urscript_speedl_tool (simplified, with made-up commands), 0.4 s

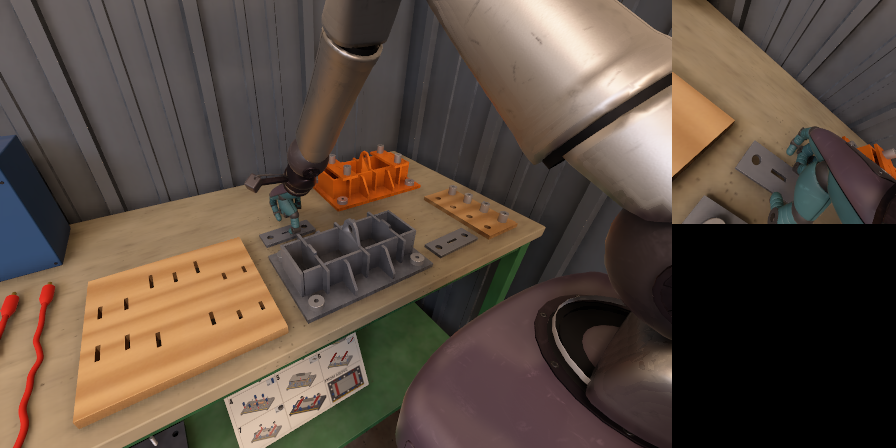R -119 427 614, 2 100 -4, -55 4 84, 36, tips 15 12 112, 15 82 113, 6 44 74, -10 40 66, -22 40 59. Base. Camera 434, 0 56 83, 100 -1 0

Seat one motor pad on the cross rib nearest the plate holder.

speedl(in_tool([0.002, 0.003, 0.055, 0.00, 0.00, 0.04]), a=5)
rq_move(163)
set_thumb([0.001, 0.005, -0.006])
set_index([0.001, -0.006, -0.007])
set_middle([0.000, 0.000, 0.000])
set_ring([0.000, 0.000, 0.000])
set_little([0.000, 0.000, 0.000])
set_base([0.000, 0.000, 0.000])
